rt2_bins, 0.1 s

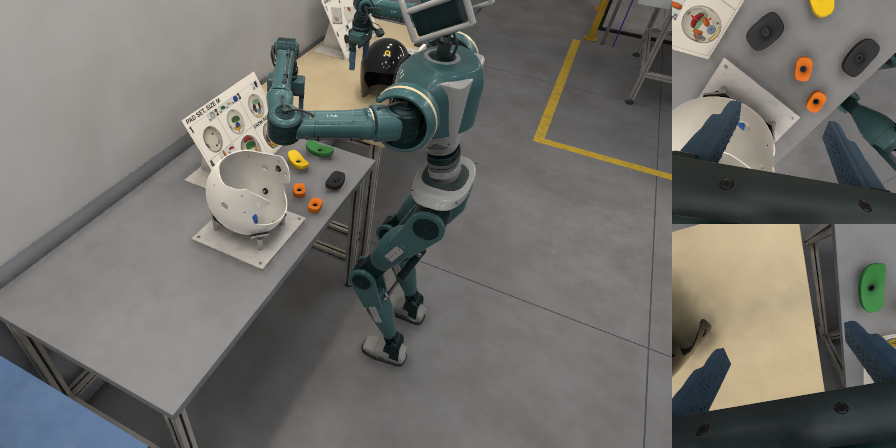R 422 -338 318, 0 0 -100, 0 100 0, 110. L 452 157 333, 4 0 -100, -90 -44 -4, 79. Base. Camera -282 1358 1151, 30 -67 -68, -89 -44 4

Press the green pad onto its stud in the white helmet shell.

0 128 128 128 128 128 128 0 127 116 125 130 128 112 71 128 128 128
